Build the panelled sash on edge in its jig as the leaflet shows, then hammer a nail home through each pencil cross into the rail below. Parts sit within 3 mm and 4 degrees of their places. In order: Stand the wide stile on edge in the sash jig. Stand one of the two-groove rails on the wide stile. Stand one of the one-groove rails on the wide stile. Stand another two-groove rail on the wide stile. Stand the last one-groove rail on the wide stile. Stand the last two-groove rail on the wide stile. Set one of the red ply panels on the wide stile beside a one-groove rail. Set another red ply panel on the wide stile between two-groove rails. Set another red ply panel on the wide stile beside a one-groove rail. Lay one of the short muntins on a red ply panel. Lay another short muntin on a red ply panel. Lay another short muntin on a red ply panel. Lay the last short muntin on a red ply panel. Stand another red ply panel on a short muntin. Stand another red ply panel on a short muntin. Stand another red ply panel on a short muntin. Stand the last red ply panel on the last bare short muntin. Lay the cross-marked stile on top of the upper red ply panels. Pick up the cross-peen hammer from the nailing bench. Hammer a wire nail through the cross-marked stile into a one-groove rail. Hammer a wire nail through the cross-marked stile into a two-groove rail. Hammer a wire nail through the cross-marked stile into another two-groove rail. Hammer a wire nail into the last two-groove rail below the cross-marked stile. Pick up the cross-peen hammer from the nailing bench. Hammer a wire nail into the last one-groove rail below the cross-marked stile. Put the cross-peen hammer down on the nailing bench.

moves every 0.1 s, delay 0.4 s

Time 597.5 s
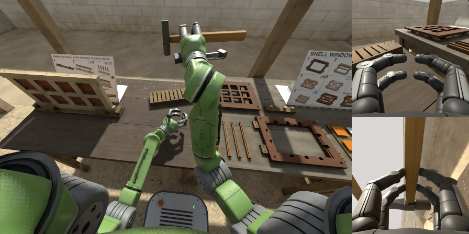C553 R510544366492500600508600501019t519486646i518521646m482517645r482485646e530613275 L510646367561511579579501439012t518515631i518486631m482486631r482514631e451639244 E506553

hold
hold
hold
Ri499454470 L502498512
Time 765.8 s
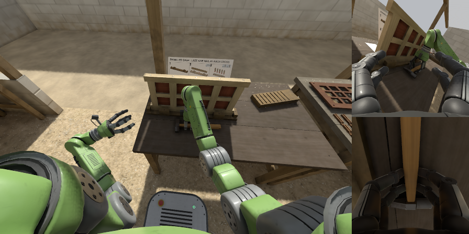C553 R520664359502600497496497400022t518482646i518520646m482518647r482484646e538622289 L441628346584490554544456422094t518555647i518445647m482445646r482555646e443642259 E506553

Rt500487501i500513500m500514500r500485500
hold
Rt500492501i500507501m500508500
Rr500496500
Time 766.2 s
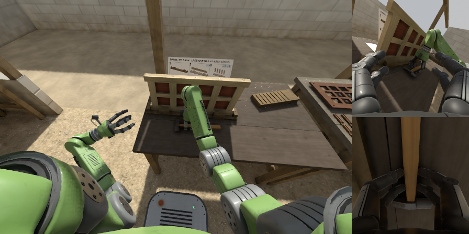C553 R520664359502600497496497400027t518480645i518523646m482521646r482481646e539622289 L441628346584490554544456422094t518555647i518445647m482445646r482555646e443642259 E506553

hold
Rt500499500
hold
hold
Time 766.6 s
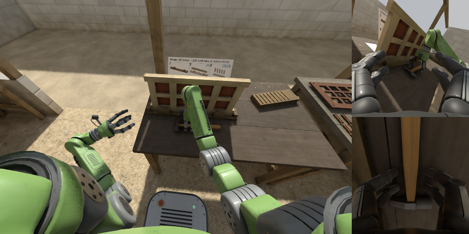C553 R520664359502600497496497400050t518467647i518533647m482533647r482467646e539622289 L441628346584490554544456422094t518555647i518445647m482445646r482555646e443642259 E506553

R501485499
R502469498501500500500
R510458493506499499500
R520456486511499499500
R528457477517499499500
R533459470520499498500
R534463464521499497500
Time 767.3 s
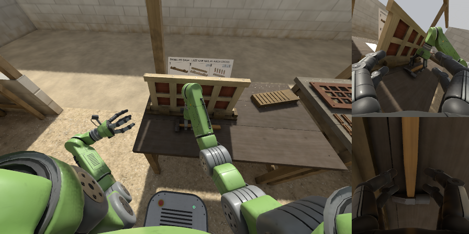C553 R521658358502600497496497400050t518467647i518533647m482533647r482467646e538619289 L441628346584490554544456422094t518555647i518445647m482445646r482555646e443642259 E506553

R533463462521500497500
R531465459521500497500
R530466456521501497500
R528468455520501497500
